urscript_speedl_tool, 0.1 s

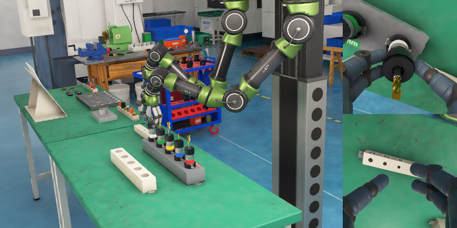R -140 579 2237, 0 100 0, 72 0 -69, 26, tips 0 -22 145, 12 21 147, -12 21 146. L -131 642 1975, 0 100 0, -73 0 69, 32, tips 0 25 145, 12 -24 146, -12 -24 147. Base. Camera 781, -2 29 96, 100 6 0

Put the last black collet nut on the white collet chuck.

speedl(in_tool([0.000, 0.000, 0.000, 0.00, 0.00, 0.00]), a=5) # right
rq_move(201) # right
set_thumb([0.000, 0.000, 0.000]) # right
set_index([0.000, 0.000, 0.000]) # right
set_middle([0.000, 0.000, 0.000]) # right
speedl(in_tool([0.000, 0.000, 0.005, 0.00, 0.00, 0.00]), a=5) # left
rq_move(221) # left
set_thumb([0.000, 0.000, 0.000]) # left
set_index([0.000, 0.000, 0.000]) # left
set_middle([0.000, 0.000, 0.000]) # left
set_base([0.000, 0.000, 0.00])
